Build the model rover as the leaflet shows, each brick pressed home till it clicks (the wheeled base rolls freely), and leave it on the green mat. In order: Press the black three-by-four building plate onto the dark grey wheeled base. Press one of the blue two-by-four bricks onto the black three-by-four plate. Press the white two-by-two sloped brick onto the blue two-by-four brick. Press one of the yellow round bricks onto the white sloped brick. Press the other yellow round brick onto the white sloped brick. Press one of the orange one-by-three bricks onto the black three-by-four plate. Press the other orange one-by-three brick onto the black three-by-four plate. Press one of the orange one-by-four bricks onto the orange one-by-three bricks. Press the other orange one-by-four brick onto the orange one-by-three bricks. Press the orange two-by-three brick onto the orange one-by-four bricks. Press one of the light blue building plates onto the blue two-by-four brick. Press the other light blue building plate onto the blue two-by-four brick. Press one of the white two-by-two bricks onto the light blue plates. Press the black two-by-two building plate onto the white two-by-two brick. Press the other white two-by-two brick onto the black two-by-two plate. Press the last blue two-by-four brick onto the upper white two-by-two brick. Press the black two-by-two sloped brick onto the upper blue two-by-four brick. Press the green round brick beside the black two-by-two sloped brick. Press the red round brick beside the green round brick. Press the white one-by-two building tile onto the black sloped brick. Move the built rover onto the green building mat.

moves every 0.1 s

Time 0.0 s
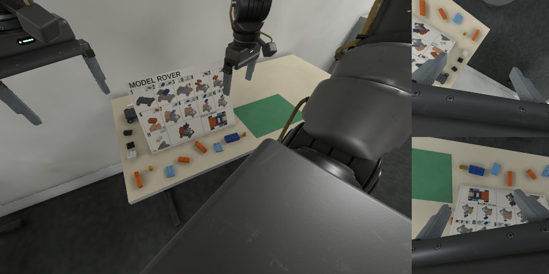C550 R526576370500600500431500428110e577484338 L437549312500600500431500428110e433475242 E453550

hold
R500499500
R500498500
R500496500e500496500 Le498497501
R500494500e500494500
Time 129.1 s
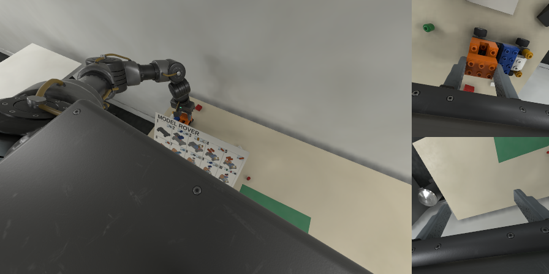C562 R641572236500600500415500553110e620480179 L471685379500600500410500543046e423590353 E532562

L499504499
L499506500
L500507499
L500508499
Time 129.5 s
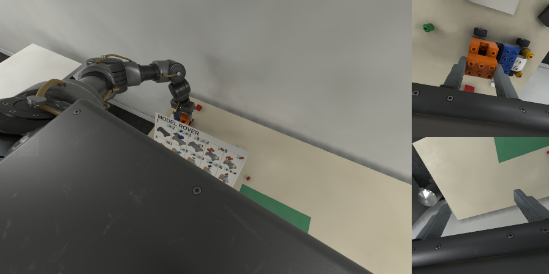C562 R641572236500600500415500553110e620480180 L471685380500600501410500543046e423590354 E532562

hold
L499506500
hold
hold
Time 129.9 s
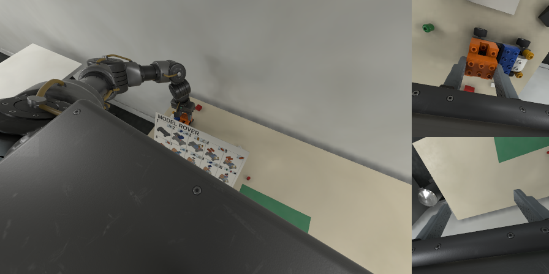C562 R641572236500600500415500553110e620480180 L471686380500600500410500543046e423591354 E532562

hold
L499503500
L500501500500500500500
hold
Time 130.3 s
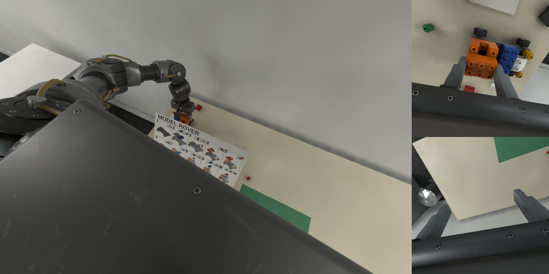C562 R641572236500600500415500553110e620480179 L471686379500600500410500543046e423590353 E532562

L500501500500500500514
L500501500500500500507
hold
L500500500
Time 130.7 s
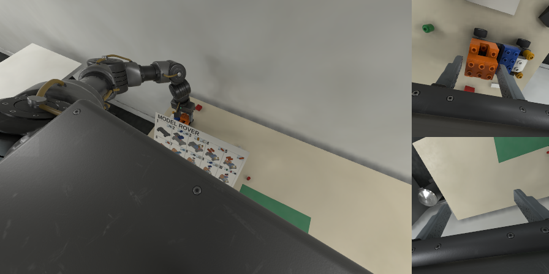C562 R641572236500600500415500553110e620480179 L471686379500600500410500543054e423591353 E532562

hold
hold
L500497500
L500486500
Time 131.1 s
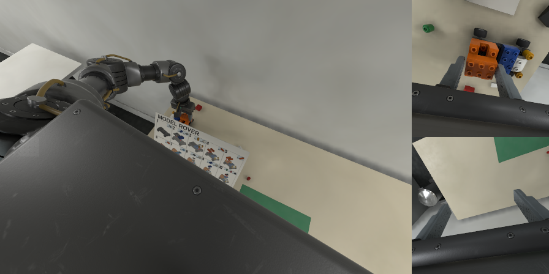C562 R641572236500600500415500553110e620480179 L471685379500600500410500543053e423590353 E532562

L500471501
L503453499500503500500e492467513
L509441495500508500488e496452519
L522442485500520500500e510446523
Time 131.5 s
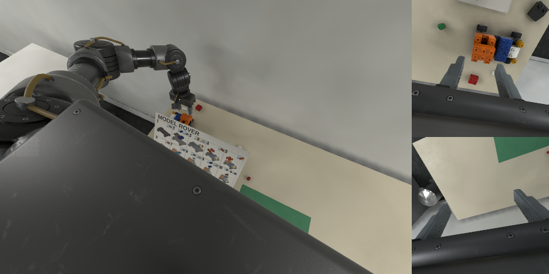C562 R641572235500600500415500553110e620480179 L474667378501600501413500549049e421580357 E532562

L535451475500531500500e524450522
L543458467499539501500e535453520
L544459464499542501500e544449518
L543460461499543501500e548448514
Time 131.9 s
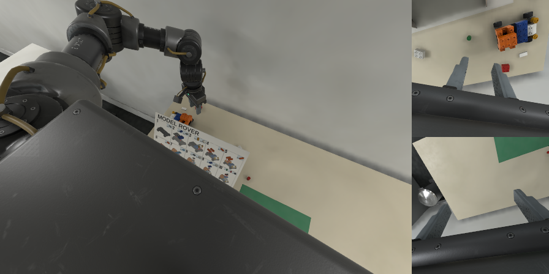C562 R641572235500600500415500553110e620479179 L490650366501600501448500585041e431560365 E532562

L542460459500543500500e549451509
Re501498500 L538460456499543500500e548456504
L536461453499543500500e547459500
L531465449499544501500e551460495
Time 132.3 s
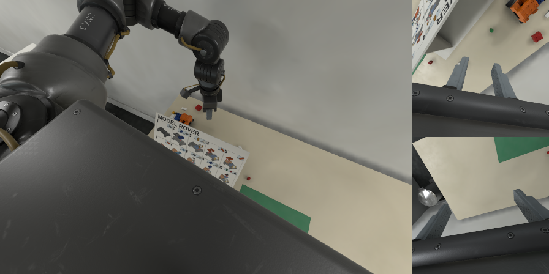C562 R641572235500600500415500553110e620480179 L504635349501600500502500600041e449543367 E532562

L528468444500546501500e552464492
L521477438500548501500e552475490
L512487432499550500500e553488486
L502497431499550500500
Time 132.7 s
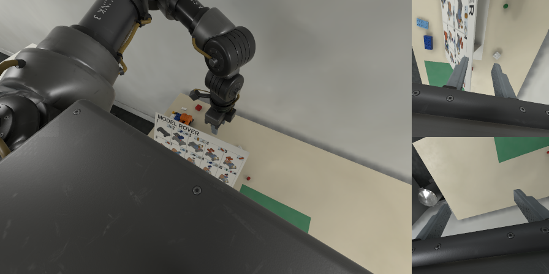C562 R641572236500600500415500553110e619480179 L511627325500600501562499579041e469533364 E532562

L493505433499550500500e554504482
L486522443499544500500e554515479
L483540453500537500500e550534481
L481552461500532500500e541556482
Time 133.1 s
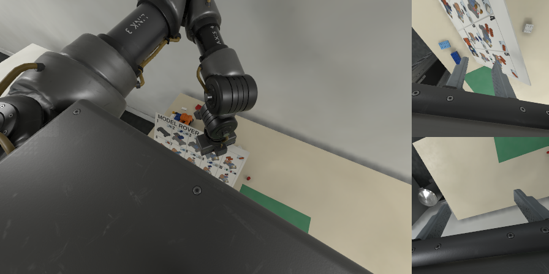C562 R641572236500600500415500553110e620480180 L506637304500600501594499533041e490538357 E532562

L480558464499530500500e531570481
L479558467499529500500e520574481
L478557469500529500500
L476557469500529500500
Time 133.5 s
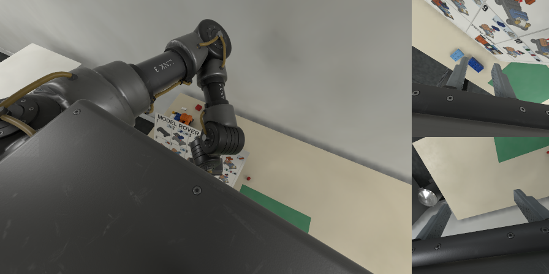C562 R641572235500600500415500553110e620480179 L498660291500600500600500494041e499566349 E532562

L475556469500529500500
L474557470500528500500
L474558471500528500500
L475554475500526500500
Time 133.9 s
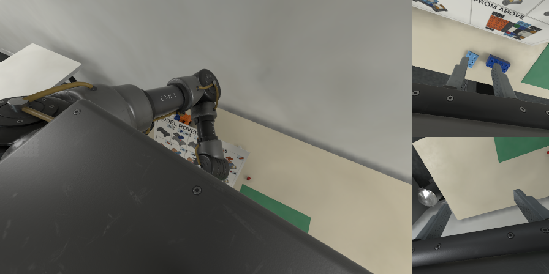C562 R641572236500600500415500553110e619480179 L488682279499600500590501457041e495593340 E532562

L478549479500523499500e460551485
L482540485500518499500e454542490
L487531489500513499500e456533493
L492518495e471518496
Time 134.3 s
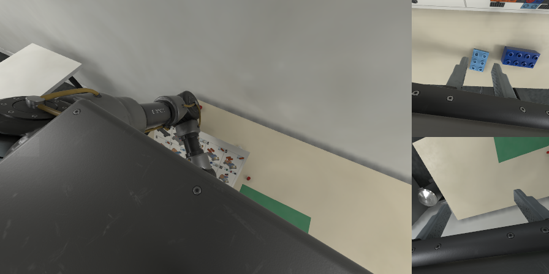C562 R641572236500600500415500553110e620480179 L482697273500600500578500438041e480610335 E532562

Le487508498
L501500500500500500500
hold
hold
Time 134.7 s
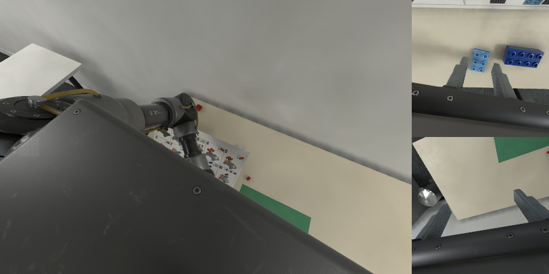C562 R641572236500600500415500553110e619480179 L481698273500600500578500437041e477612335 E532562

hold
L500507500e486506499
L500513499e475512498
L499515499e472513497
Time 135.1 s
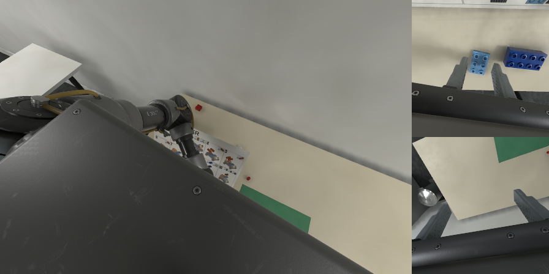C562 R641572236500600500415500553110e620480179 L481701273499600500578501437041e472614334 E532562

L499512500e479509498
L499508500500500499500e484506499
L499505499e487506499
Le491504499
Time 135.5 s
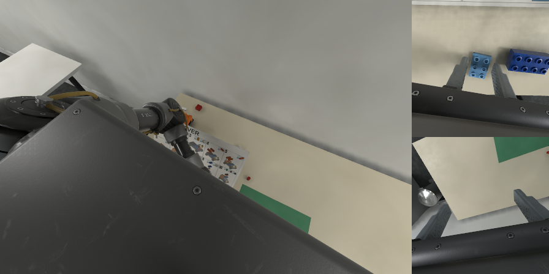C562 R641572235500600500415500553110e620480179 L481704273500600500578500437041e466617334 E532562

L500501500
hold
hold
hold
L501499500
